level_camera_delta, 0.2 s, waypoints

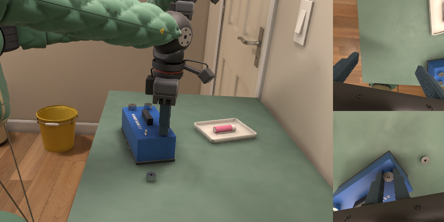R 18 333 727, 0 100 0, -10 0 -99, 18. L 63 209 1079, 0 100 0, -11 0 -99, 110. Camera 416, 3 38 93, 100 -7 0

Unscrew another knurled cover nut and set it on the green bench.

R499502500500448500491 L500500500500500500500
